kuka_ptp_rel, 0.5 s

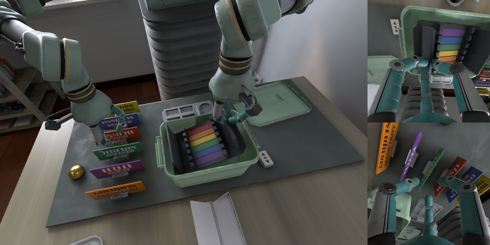R joints 93 55 -103 98 -118 94 18, 499 -336 145, 0 0 -100, -100 6 0, 44, tips 0 -30 146, 26 15 147, -26 15 147. L joints 87 4 -85 64 -132 113 -36, 582 -17 194, 2 0 -100, 52 -85 1, 5, tips 0 9 145, 14 -2 140, 5 -6 142. Torso joints 360. Base. Camera 863 -173 554, -64 10 -76, 24 97 -7

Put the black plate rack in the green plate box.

L: PTP_REL {A1 -4.20, A2 -0.48, A3 -1.23, A4 -1.80, A5 -1.02, A6 -4.27, A7 0.95}
L: GRIP(25.3)
